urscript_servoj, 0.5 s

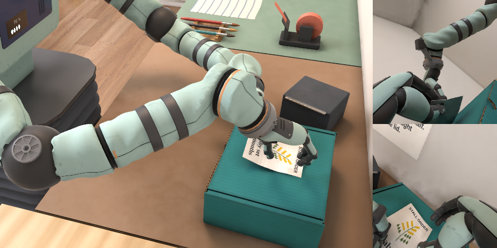R joints 66 37 -40 76 69 -73 62, 673 -121 126, 4 26 -96, 99 8 6, 40, tips 13 13 105, 18 65 105, 3 66 106. L joints 53 17 -35 62 -51 39 72, 611 -72 125, 33 -80 -50, -19 47 -86, 0, tips 12 -35 104, 17 -45 104, 4 -42 105. Torso joints 226. Base. Camera 657 -693 642, -22 74 -63, 96 28 0
servoj([1.1495, 0.6476, -0.6965, 1.3192, 1.1967, -1.2666, 1.0765]) # right
rq_move(129) # right
set_thumb([0.013, 0.013, 0.105]) # right
set_index([0.018, 0.065, 0.105]) # right
set_middle([0.003, 0.066, 0.106]) # right
servoj([0.9262, 0.2971, -0.6072, 1.0902, -0.8910, 0.6727, 1.2505]) # left
rq_move(255) # left
set_thumb([0.012, -0.035, 0.104]) # left
set_index([0.017, -0.045, 0.104]) # left
set_middle([0.004, -0.042, 0.105]) # left
set_torso([0.226])
set_base([0.000, 0.000, 0.0000])

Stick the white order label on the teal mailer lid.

servoj([1.1290, 0.6152, -0.7126, 1.2927, 1.1481, -1.2248, 1.0734]) # right
rq_move(128) # right
set_thumb([0.012, 0.013, 0.104]) # right
set_index([0.017, 0.065, 0.105]) # right
set_middle([0.003, 0.066, 0.105]) # right
set_thumb([0.011, -0.040, 0.102]) # left
set_index([0.018, -0.041, 0.104]) # left
set_middle([0.004, -0.040, 0.104]) # left
set_base([0.000, 0.000, -0.0001])
